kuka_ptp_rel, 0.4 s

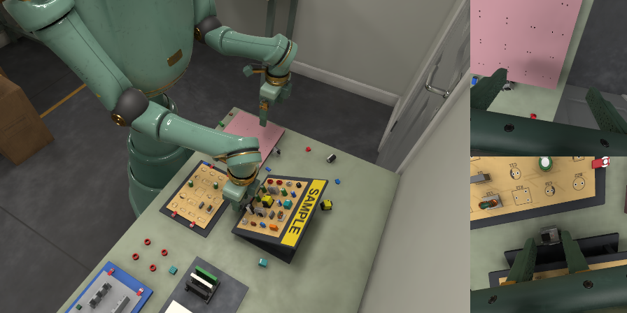R joints 21 -7 -5 71 31 -110 40, 448 -165 834, 0 0 -100, -4 100 0, 35. L joints 12 -6 -14 96 47 -135 64, 389 135 897, 0 0 -100, 0 100 0, 110. Torso joints 472. Base. Camera 650 -555 1585, -30 54 -79, 86 51 1

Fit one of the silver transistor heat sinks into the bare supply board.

R: PTP_REL {A1 0.47, A2 1.01, A3 -1.44, A4 -4.20, A5 -1.08, A6 5.26, A7 -1.29}
L: PTP_REL {A1 -0.03, A2 0.00, A3 0.01, A4 0.06, A5 0.01, A6 -0.02, A7 0.00}
